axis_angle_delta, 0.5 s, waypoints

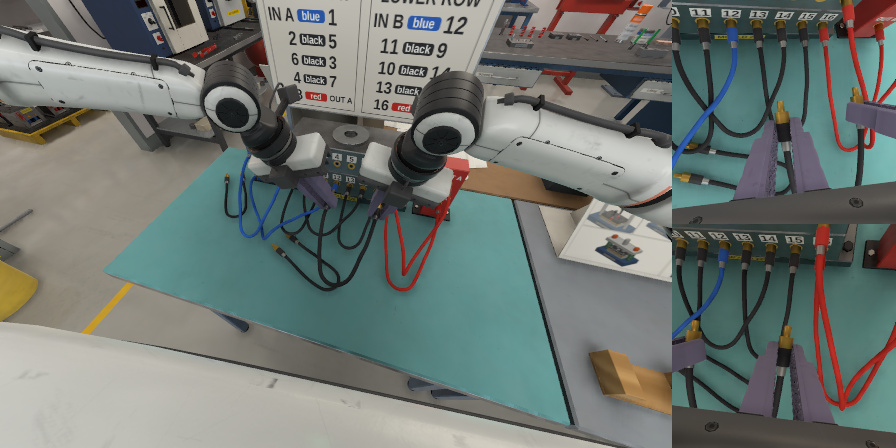R 468 -19 1010, 31 15 -94, -12 -97 -19, 15. L 472 91 1015, 26 -37 -89, -11 -93 36, 15. Base. Head 10 52. Camera 144 13 1366, 61 11 -79, 17 -98 0

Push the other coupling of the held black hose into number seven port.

right position: 8.3 0.5 -1.0; rotation: 0.67 -0.47 0.58 0.9; gripper: 0.0
left position: 9.0 1.4 -1.4; rotation: 1.00 -0.09 0.03 5.5; gripper: 0.0
base: 0.0 0.0 0.0
head: 0.0 -0.1
